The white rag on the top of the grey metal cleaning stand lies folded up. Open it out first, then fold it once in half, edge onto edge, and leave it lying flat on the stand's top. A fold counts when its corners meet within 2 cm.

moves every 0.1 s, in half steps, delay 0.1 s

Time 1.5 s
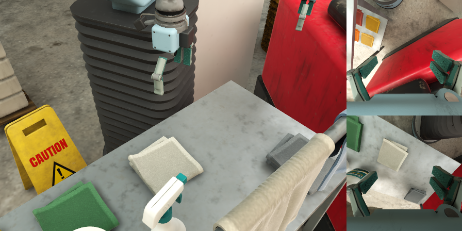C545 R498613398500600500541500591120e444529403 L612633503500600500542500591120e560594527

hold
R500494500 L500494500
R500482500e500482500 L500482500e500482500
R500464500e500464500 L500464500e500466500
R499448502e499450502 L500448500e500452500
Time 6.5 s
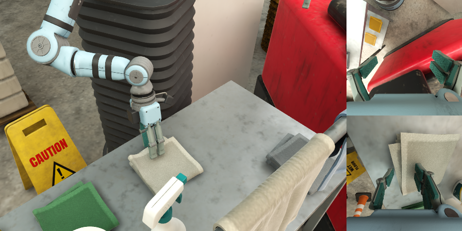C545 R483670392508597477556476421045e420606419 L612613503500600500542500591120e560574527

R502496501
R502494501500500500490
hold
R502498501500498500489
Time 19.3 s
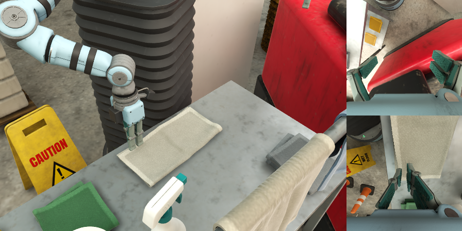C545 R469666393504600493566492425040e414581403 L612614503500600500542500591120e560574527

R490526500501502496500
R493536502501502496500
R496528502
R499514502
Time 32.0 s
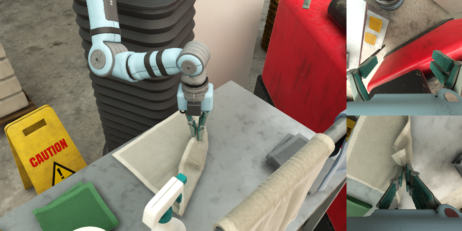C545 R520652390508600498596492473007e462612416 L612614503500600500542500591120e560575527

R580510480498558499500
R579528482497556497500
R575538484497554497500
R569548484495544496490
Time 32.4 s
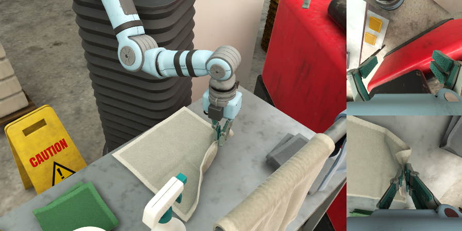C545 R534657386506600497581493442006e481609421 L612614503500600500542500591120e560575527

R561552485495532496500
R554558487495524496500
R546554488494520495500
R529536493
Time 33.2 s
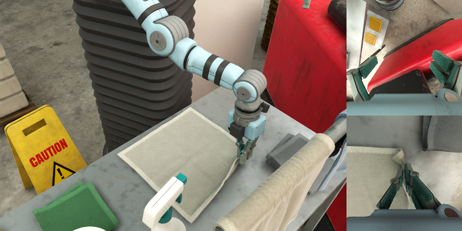C545 R547670384507599492568489427005e495600423 L612614503500600500542500591120e560575527

R504506495498502499521
R510506488497502495525
R523486475493500489500
R528462466490498490519
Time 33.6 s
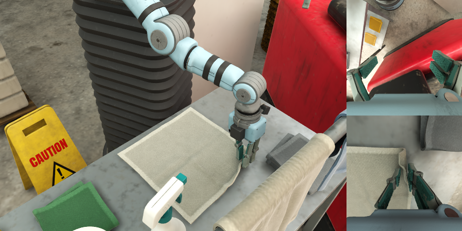C545 R549670381511599490567485427030e496598422 L612614503500600500542500591120e560575527

R500446474494486495500
R459444490499472504500
R412464504501454511500
R384490509503440515500
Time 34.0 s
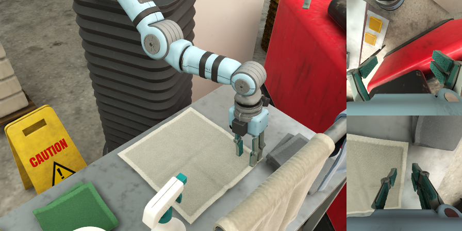C545 R543659378512599489579484440037e487604420 L612614504500600500542500591120e560574527

R370506511506432515500
R367508511507428513503
R367510511509428515500
R367508511509430515504
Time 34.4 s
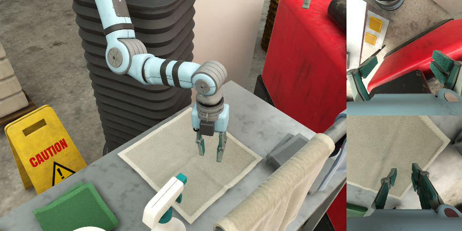C545 R517660380507600496598492484040e463611415 L612614503500600500542500591120e560574527

R365508511510430513500
R367506511512430510500
R366506513514428509500
R367506511514430509503
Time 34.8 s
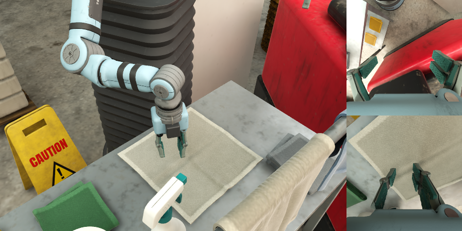C545 R487662383500600504592498539043e437604408 L612614503500600500542500591120e560574528

R365506511515430507500
R376506510513434506500
R417502510512456504500
R465500505507482503500
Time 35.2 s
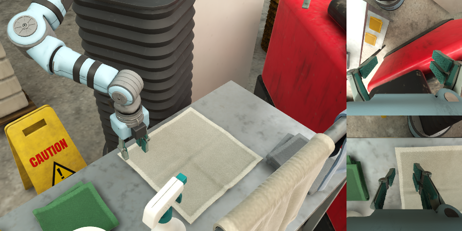C545 R468663384495599510572497569044e420584401 L612613503500600500542500591120e560574527

hold
R500498500
hold
hold
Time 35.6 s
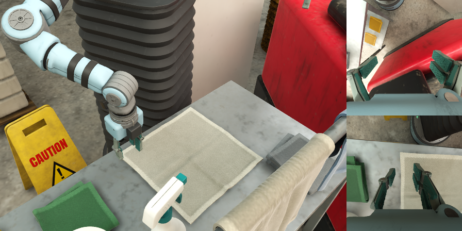C545 R467663384494599511571496570044e420583401 L612614503500600500542500591120e560575528

hold
R496500502
hold
hold
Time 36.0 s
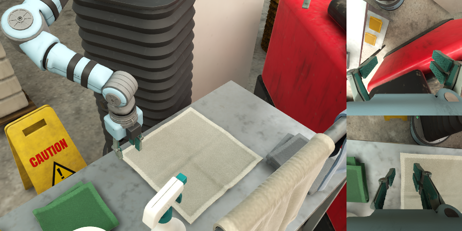C545 R467663384494599511571496570044e420583401 L612614503500600500542500591120e560575527

hold
R503518500496500492500
R504538498494502485500
R501550498495502481500
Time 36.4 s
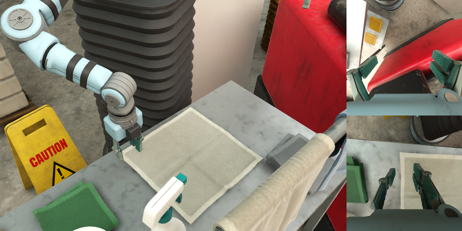C545 R467668384500600509572493569044e419584402 L612614503500600500542500591120e560575527

R499548502495500481500
R499534502
R502516501
hold
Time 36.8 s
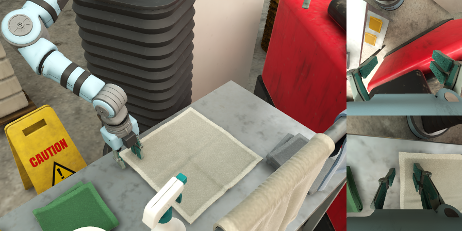C545 R467674384507599508571489570044e417588406 L612614503500600500542500591120e560575527

R500500500
hold
R500500500500500500489
hold
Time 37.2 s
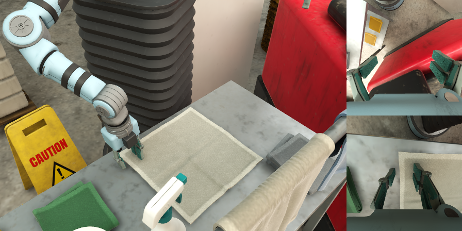C545 R467674384507599508571490570043e417588406 L612614503500600500542500591120e560575527

hold
hold
R499500502
R499500502500498500500
R499500502500496500489
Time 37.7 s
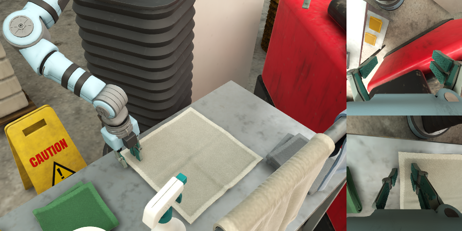C545 R467674384507599508571490570033e417588406 L612614503500600500542500591120e560575527

R499500502500498500500
R497500503500502500479
hold
R496500502500498500493
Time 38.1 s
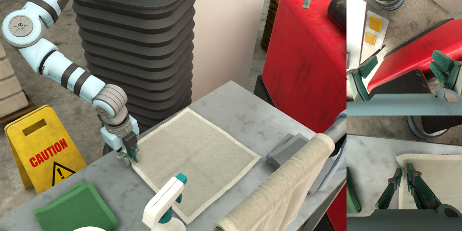C545 R467674385507599508570490570010e416588406 L612614503500600500542500591120e560575527

R496500502500500500494
R496500502
R497500503
R497500503500498500500
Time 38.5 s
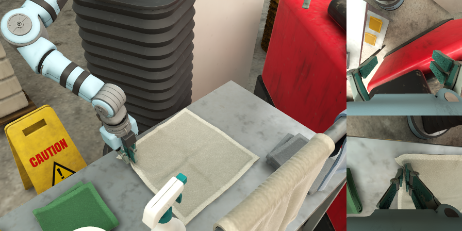C545 R466674385507599508570490570006e416587405 L612614503500600500542500591120e560575527

R497500503500500500490
R499496504
R508470509501502506500
R516446515502500510500
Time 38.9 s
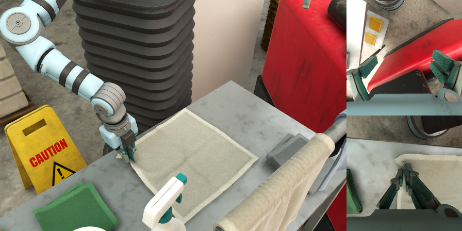C545 R467672386506600507571491570005e416585404 L612614503500600500542500591120e560575527

R513454513502500510500
hold
hold
hold
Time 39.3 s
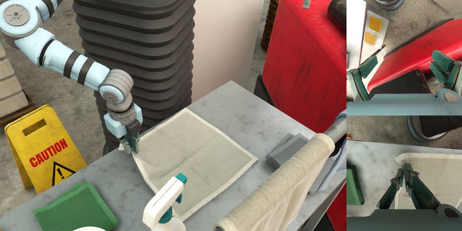C545 R468666388502600508571493570005e417581401 L612614504500600500542500591120e560575527

hold
hold
R503498500
hold
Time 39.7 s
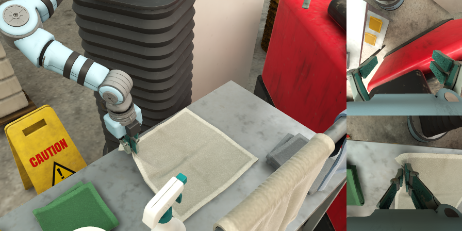C545 R469666388502600508571493570005e417581401 L612614503500600500542500591120e560575527

R501500498
hold
hold
hold
R517464514502500510500
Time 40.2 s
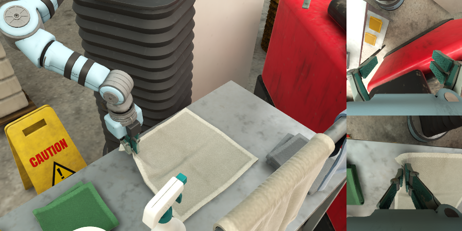C545 R469666387502600508571493570005e417581402 L612614503500600500542500591120e560575527

R537428527505498519500
R549412535504498521500
R553416543504500514500
R557426551502502501500
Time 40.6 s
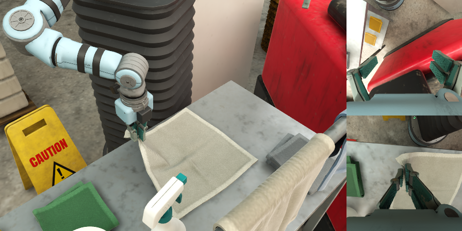C545 R477650394490599510571500570004e424587401 L612614503500600500542500591120e560575527

R560436559500502490500
R567466567501502483500
R570496572502502481500
R571530571501502483500
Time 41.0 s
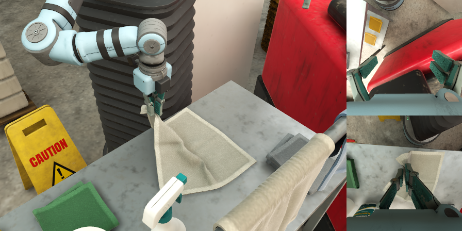C545 R490643407500600510572494569004e432599406 L612614503500600500542500591120e560575527

R566552564500502484500
R557562557499502489500
R549562550499502492500
R544564544
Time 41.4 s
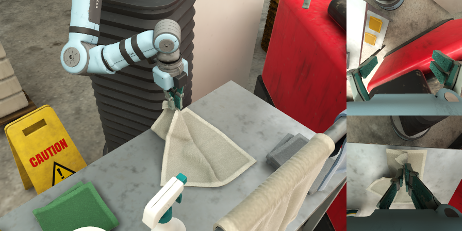C545 R501653417507599510572488568004e443618425 L612614503500600500542500591120e560575527

R538560539498500496500
R522538523
R508514509497500497500
hold
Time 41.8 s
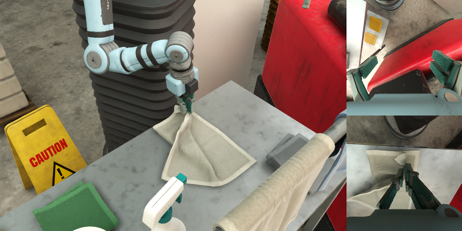C545 R508663424509599509572487568004e449624437 L612614504500600500542500591120e560575527

hold
hold
hold
hold
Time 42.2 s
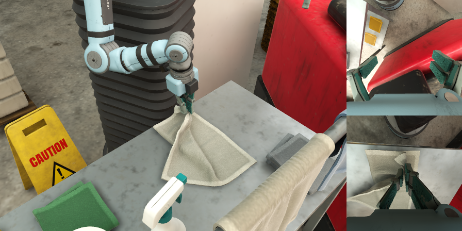C545 R508663424509599509572487568004e448624437 L612614503500600500542500591120e560575527

R507514508500502500500
R513526513499504502500
R515530517497504503500
R515528517496504502500
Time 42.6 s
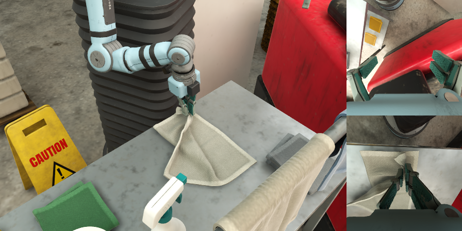C545 R510667426508599508574489567004e451626442 L612614503500600500542500591120e560575527

R508518512
R503506505
hold
hold
